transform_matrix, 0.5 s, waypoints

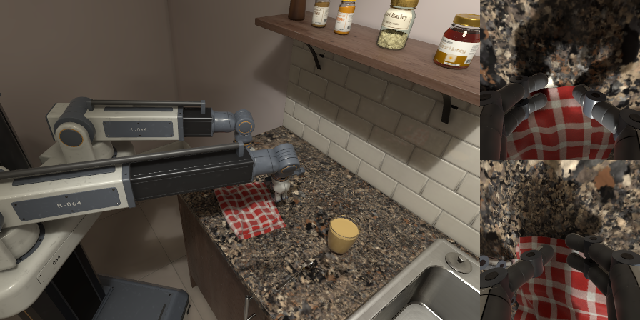R 640 258 48, -8 43 -90, 49 -77 -41, 12, tips 0 -15 146, 12 14 147, -12 14 147. L 516 326 17, 1 0 -100, 88 47 0, 25, tips 0 22 145, 12 -20 147, -12 -21 146. Camera 646 -485 744, -14 78 -61, 98 19 2
right matrix: 0.866 0.495 -0.075 0.640 0.475 -0.766 0.433 0.258 0.157 -0.411 -0.898 0.048; gripper: 0.012; thumb: 0.000 -0.015 0.146; index: 0.012 0.014 0.147; middle: -0.012 0.014 0.147
left matrix: -0.473 0.881 0.006 0.516 0.881 0.473 -0.002 0.326 -0.005 0.004 -1.000 0.017; gripper: 0.025; thumb: 0.000 0.022 0.145; index: 0.012 -0.020 0.147; middle: -0.012 -0.021 0.146

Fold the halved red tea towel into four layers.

right matrix: 0.866 0.495 -0.076 0.641 0.475 -0.766 0.433 0.258 0.156 -0.411 -0.898 0.048
left matrix: -0.474 0.880 0.005 0.510 0.880 0.474 -0.002 0.323 -0.004 0.003 -1.000 0.013; gripper: 0.008; thumb: 0.000 0.012 0.145; index: 0.012 -0.011 0.147; middle: -0.012 -0.013 0.146
